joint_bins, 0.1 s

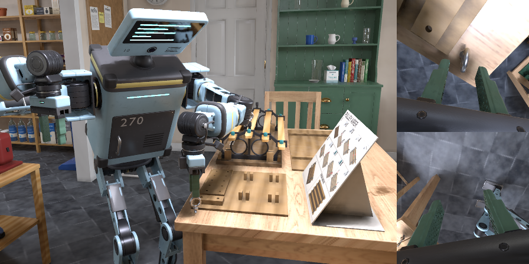R joints 119 75 -63 119 -78 112 -73, 402 -379 1007, 0 0 -100, -86 -50 0, 54. L joints 110 6 -83 73 78 -92 -42, 551 -15 824, 0 0 -100, 95 -32 0, 36. Torso joints 353. Base. Camera 1441 -499 1250, -85 48 -23, 49 87 -2

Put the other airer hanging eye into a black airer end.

128 128 128 128 128 128 128 124 125 127 127 126 125 131 127 82 128 128 128 128
